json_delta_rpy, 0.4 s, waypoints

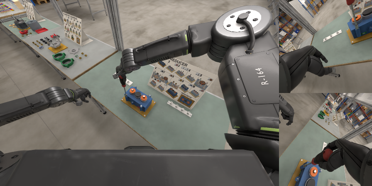R 497 100 1146, -2 -1 -100, 80 60 -2, 25, tips 12 20 104, 21 58 105, 5 56 105, -8 33 49, -18 33 44. L 421 324 1042, 0 0 -100, -99 17 0, 10, tips 13 -24 105, 13 -56 106, 5 -37 62, -9 -34 55, -18 -33 50. Base. Head 0 56. Camera 124 2 1551, 56 0 -83, 0 -100 0

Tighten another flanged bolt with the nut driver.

{"right": {"position": {"x": 1.4, "y": 2.6, "z": 1.3}, "rotation": {"roll": 0.6, "pitch": -0.9, "yaw": -49.2}, "grip": 0.12, "thumb": {"thumb_x": 2.8, "thumb_y": 24.7, "thumb_z": -8.2}, "index": {"index_x": -2.3, "index_y": -14.9, "index_z": -4.3}, "middle": {"middle_x": -0.4, "middle_y": -11.4, "middle_z": -4.2}, "ring": {"ring_x": -0.5, "ring_y": 0.6, "ring_z": -0.5}, "little": {"little_x": 0.0, "little_y": 1.0, "little_z": -0.9}}, "left": {"position": {"x": 0.2, "y": 0.7, "z": -0.4}, "thumb": {"thumb_x": -0.2, "thumb_y": 0.5, "thumb_z": 0.0}, "index": {"index_x": -0.1, "index_y": 0.2, "index_z": -0.1}, "middle": {"middle_x": -0.1, "middle_y": 0.7, "middle_z": -0.5}, "ring": {"ring_x": 0.0, "ring_y": 0.0, "ring_z": -0.3}, "little": {"little_x": 0.0, "little_y": -0.1, "little_z": 0.0}}, "base": {"forward": 0.0, "left": -0.1, "turn_left": 0.0}, "head": {"pan": -0.2, "tilt": 0.0}}
